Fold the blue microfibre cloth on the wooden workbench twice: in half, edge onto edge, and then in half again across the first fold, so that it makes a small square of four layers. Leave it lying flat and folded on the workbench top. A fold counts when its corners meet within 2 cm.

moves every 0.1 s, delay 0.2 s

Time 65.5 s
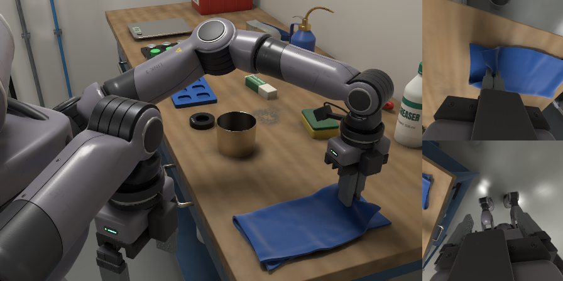C532 R477618352500600500456500410094e441578292 L560639411499600500407499464006e503581455

hold
hold
hold
L501500500500500500518
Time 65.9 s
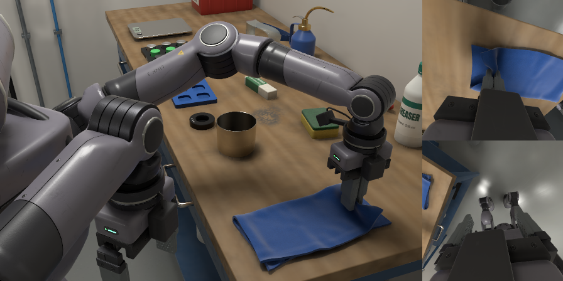C532 R477618352500600500456500410094e441578292 L561641411500600500407500464006e503581455

L502499500499500499540
L505499501498500499540
L508499503498500499540
L510501504498500500537
L511500504498500499500
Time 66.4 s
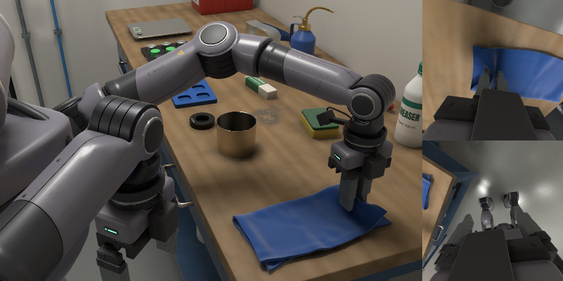C532 R477618352500600500456500410094e441578292 L563640412501600498407500464046e503582455

L511499505
L511497505
L508493503499500500500
L505488501499500500490
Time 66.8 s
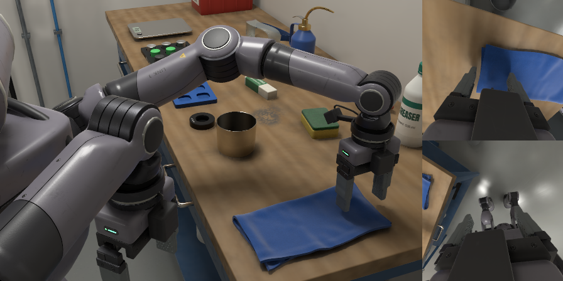C532 R477618352500600500456500410094e441578292 L567640413502600496407500464070e504583453

L502486500
L500487500
L499492500
hold
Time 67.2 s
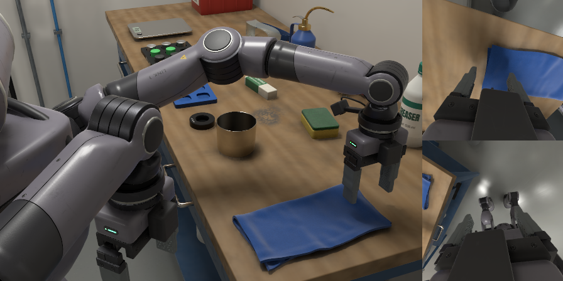C532 R477618352500600500456500410094e441578292 L569635414502600495407500464060e504582451

hold
hold
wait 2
L499507501501500502495
L498513503502500504500
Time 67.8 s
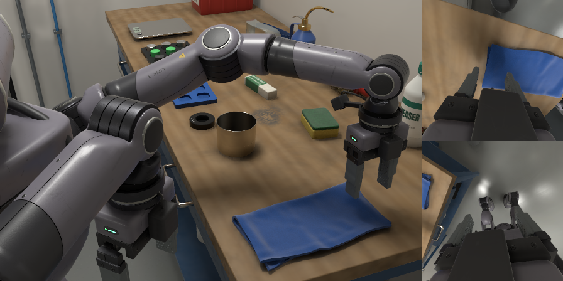C532 R477618352500600500456500410094e441578292 L569634414502600495407500464060e504582451

L498519503502500504500
L498520503502500504500
L498518502
L499514500
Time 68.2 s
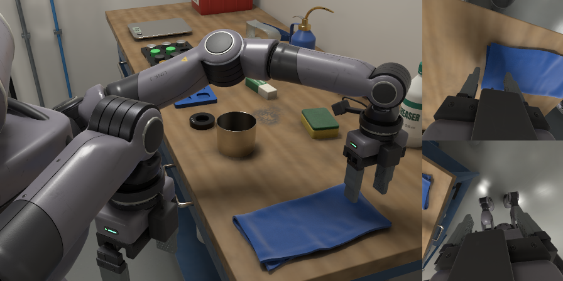C532 R477618352500600500456500410094e441578292 L568640415497600497407496464055e506585449

L500509500
L500507500
hold
hold
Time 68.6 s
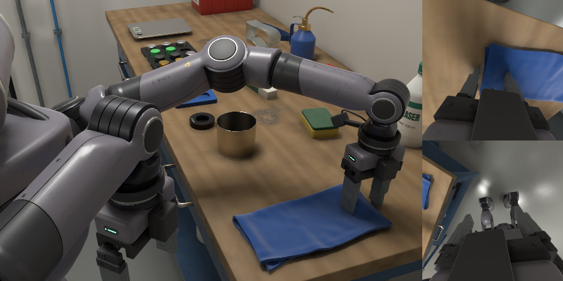C532 R477618352500600500456500410094e441578292 L568645415495600498407495464055e506586450

hold
hold
L501503500
L501504500
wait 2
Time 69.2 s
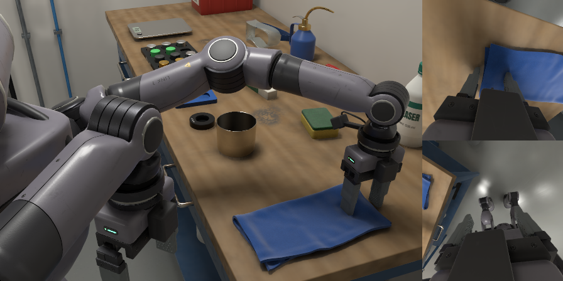C532 R477618352500600500456500410094e441578292 L568646415495600498407495464056e506587450

L499503500501500500486
L497503499500500500472
L496503499500500501500
L496503499500500501460
L497504499500500501500
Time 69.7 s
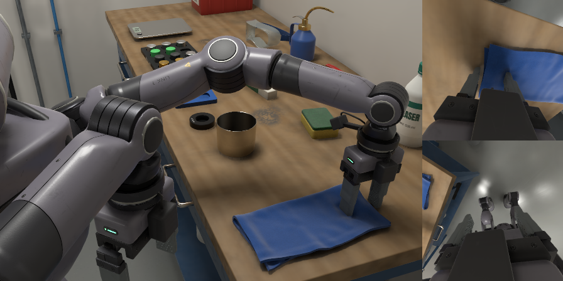C532 R477618352500600500456500410094e441578291 L567646415494600498407494464028e506587450

L497504499500500501492
L496504499500500501492
L496505499500500501495
hold
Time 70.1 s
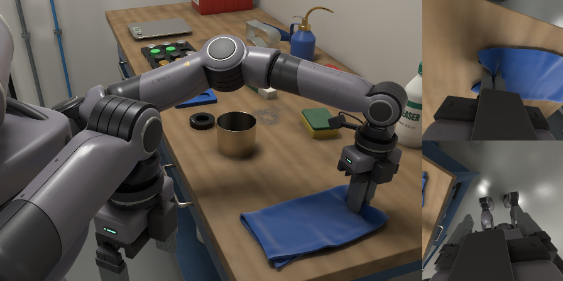C532 R477618352500600500456500410094e441578292 L565646414493600498407493464009e506586451

L497505499
L498504500
L498502500
L497497499500500500500
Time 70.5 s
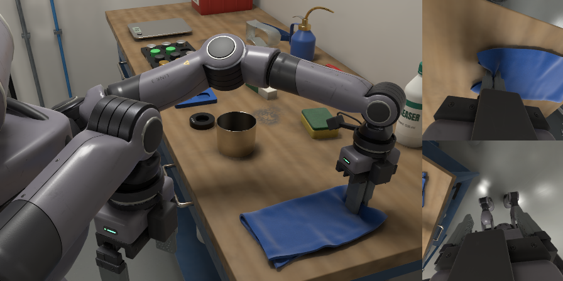C532 R477618352500600500456500410094e441578292 L565646414493600497407493464008e506586451

L495491498
L492481496
L490473495500500499500
L487471494
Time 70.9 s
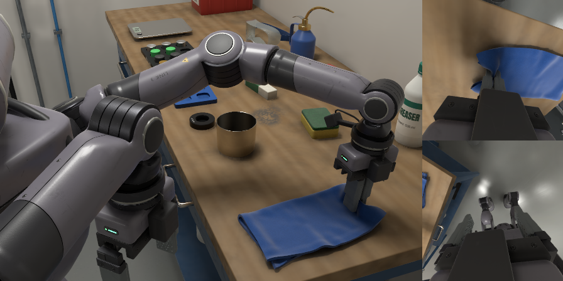C532 R477618352500600500456499410094e441578292 L562640413494600498407493464008e504584452

L484473493501500499500
L477475490501500499500
L471477487500500498500
L471482487500500498500
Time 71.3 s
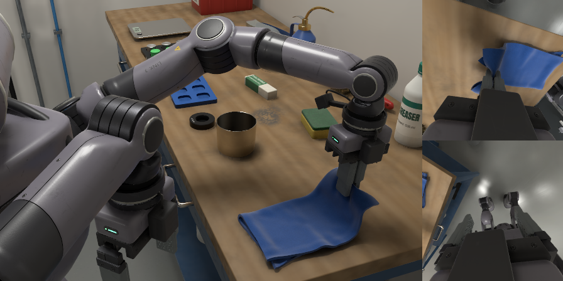C532 R477618352500600500456499410094e441578292 L555630410496600499407496464008e500577456

L475487489
L485493494
hold
hold
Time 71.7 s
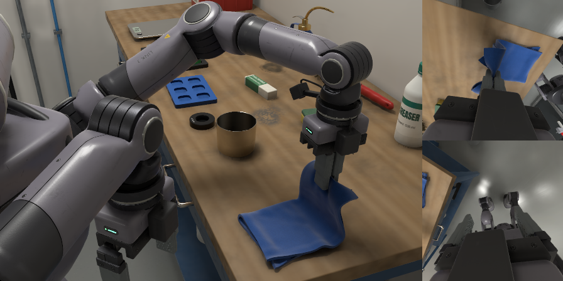C532 R477618352500600500456500410094e441578292 L545624406498600499407498464008e497573460

hold
L500500499
hold
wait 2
L490505496500500499500
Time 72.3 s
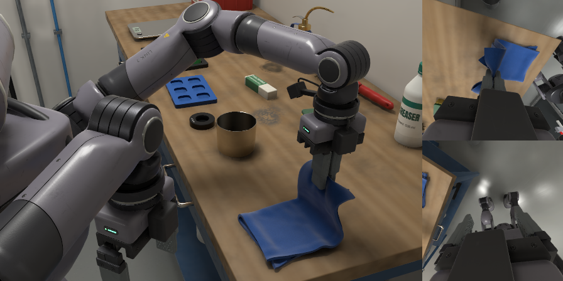C532 R477618352500600500456499410094e441578292 L545624406497600499407497464008e497573460

L479510491
L472514488500500498500e496503511
L471517488
L475518490
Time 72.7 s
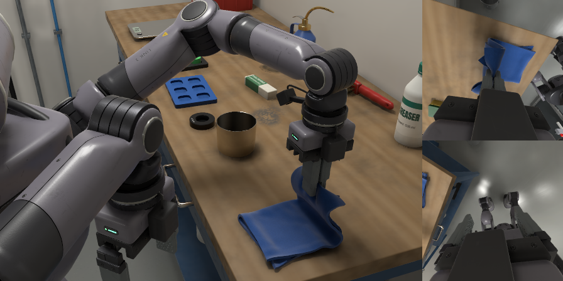C532 R477618352500600500456500410094e441578292 L538628403499600500407499464008e495573463

L481517492500500500500
L486517494
L489517495
L492513497500500499500
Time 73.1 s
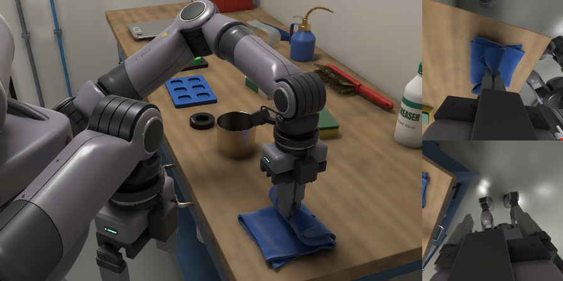C532 R477618352500600500456500410094e441578292 L529635400499600500407499464008e495574464

L495509498
L497504499
hold
L500500500
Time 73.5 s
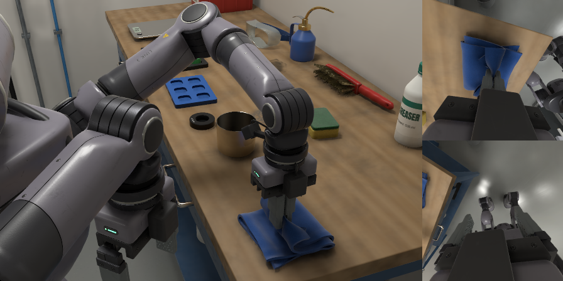C532 R477618352500600500456500410094e441578292 L526639399500600500407500463008e495575465

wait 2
L501500501
L502500503500500500516
L501500503
L499499500500500500540
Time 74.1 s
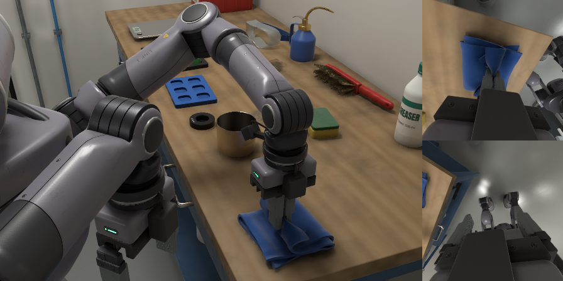C532 R477618352500600500456500410094e441578292 L527639400500600500407500463008e495575465

L495499498
L492500497500500500540
L489500496500500500522
L488500496
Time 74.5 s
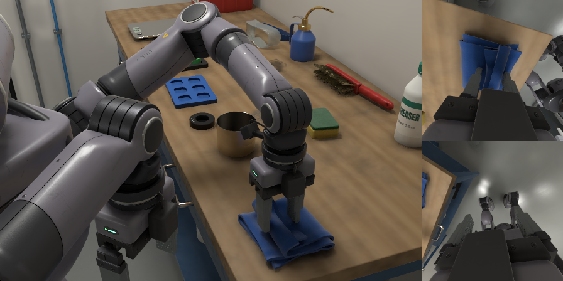C532 R477618352500600500456500410094e441578292 L525639399500600500407500463063e495575465

L488499495
L489499496
L491497496
L492493497
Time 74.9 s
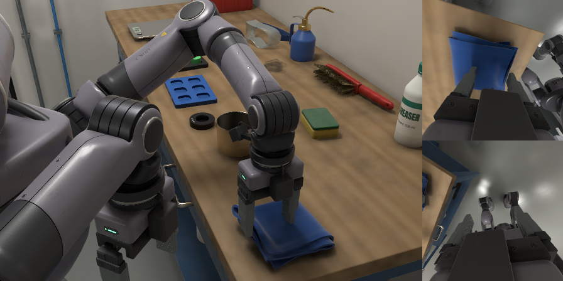C532 R477618352500600500456500410094e441578292 L520639398500600500407500463070e494574465

L494486497
L496480498
L497475499
L498472498
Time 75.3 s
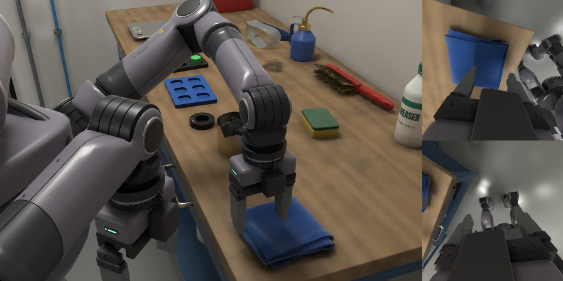C532 R477618352500600500456500410094e441578292 L517634397500600500407500463070e493571465

L499471494
L501470490
L502469485e500489484
L502470482
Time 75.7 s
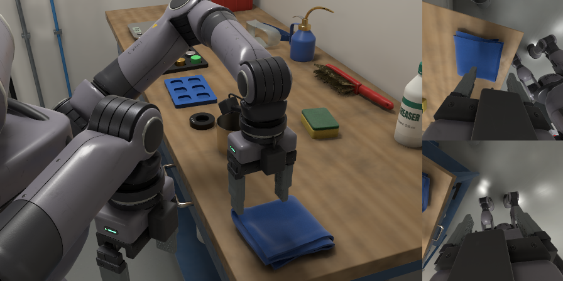C532 R477618352500600500456499410094e441578292 L517620394500600500407500464070e491567463

L502476484
L502483488
L502492494
hold
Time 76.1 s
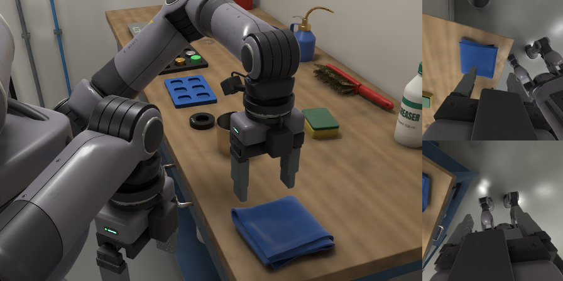C532 R477618352500600499456499410094e441578292 L517611387500600500407500464070e491563455

hold
hold
L499512504500500500490
L499525508
L498540513
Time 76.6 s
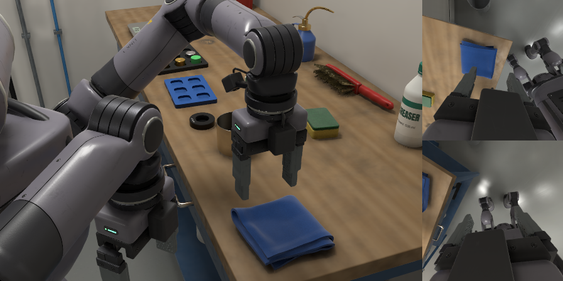C532 R477618352500600500456500410094e441578292 L517612388500600500407500464070e491563456

L498549515
L498548514
L498541510
L499530505
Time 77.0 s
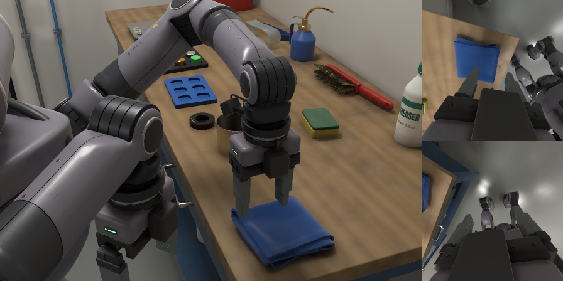C532 R477618352500600500456500410094e441578292 L517628393500600500407500464060e493569462

L500520502
L500514501e504507501
L500511500e504507501
L500509500
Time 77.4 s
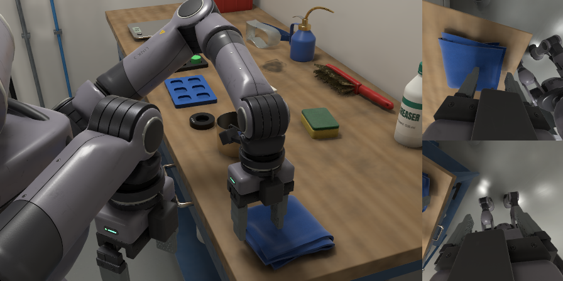C532 R477618352500600500456500410094e441578292 L517641395500600500407500463060e495573463

L501506500500500500485
L503503501
L506501502500500500470
L507500503
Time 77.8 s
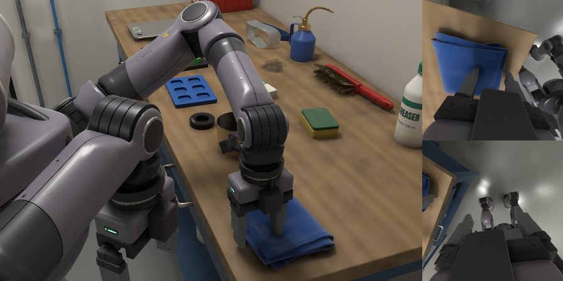C532 R477618352500600500456500410094e441578292 L517643395500600500407500463046e496574463

L507499503500500500490
L507499503500500500490
L507499503500500500490
L507500503500500500490
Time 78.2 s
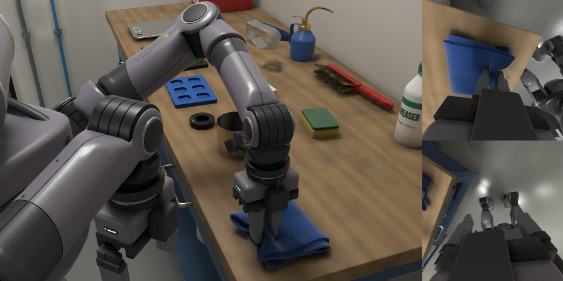C532 R477618352500600500456500410094e441578292 L520643396500600500407500464020e496575464

L507500502500500500494
L505500502500500500494
L503500501500500499495
L501500500500500499495
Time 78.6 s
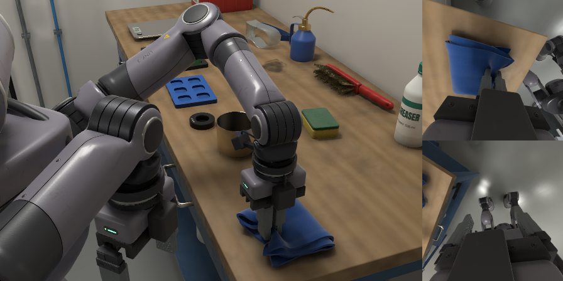C532 R477618352500600500456500410094e441578292 L523643397500600500407500463011e496575464

L500498500500500500495
L501495500
L502491500
L502490500
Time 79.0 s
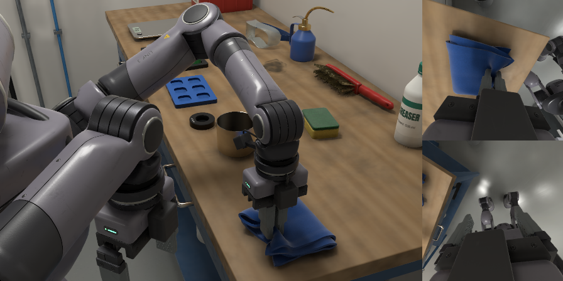C532 R477618352500600500456500410094e441578292 L523642397500600500407500463010e496575464

L503491500
L505495499
L506500499
L506503500
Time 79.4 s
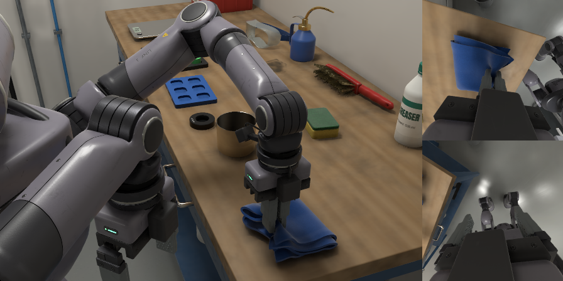C532 R477618352500600500456500410094e441578292 L524638397500600500407500464010e495574463

L505503500
L503502500
hold
hold
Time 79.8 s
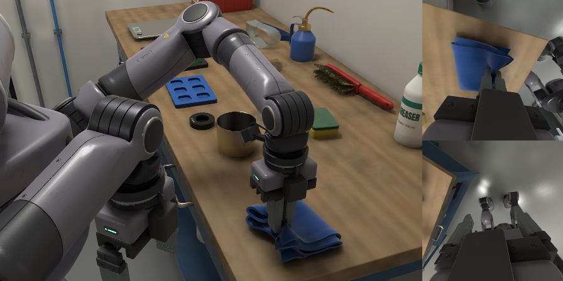C532 R477618352500600500456499410094e441578292 L526639397500600500407500464010e496574462

hold
L500502500
L500504499500500500514
hold
L499501499500500500538
